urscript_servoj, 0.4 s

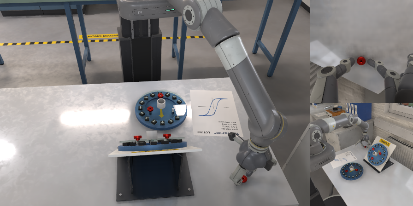R joints -19 90 0 35 -17 63 -113, 750 235 768, 0 0 -100, -41 91 0, 35, tips 0 -31 176, 30 125 157, 0 28 178, -30 124 157. Torso joints 901. Base. Camera 1176 -184 1600, -71 15 -69, 20 98 1
servoj([-0.3294, 1.5789, -0.0010, 0.6185, -0.2993, 1.1026, -1.9642])
rq_move(196)
set_thumb([0.000, -0.031, 0.176])
set_index([0.030, 0.125, 0.157])
set_middle([0.000, 0.028, 0.178])
set_ring([-0.030, 0.124, 0.157])
set_torso([0.901])
set_base([0.000, 0.000, 0.0000])

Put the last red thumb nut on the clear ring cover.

servoj([-0.3293, 1.5986, -0.0012, 0.5924, -0.3010, 1.1082, -1.9665])
rq_move(197)
set_index([0.030, 0.124, 0.157])
set_base([0.000, 0.000, 0.0003])
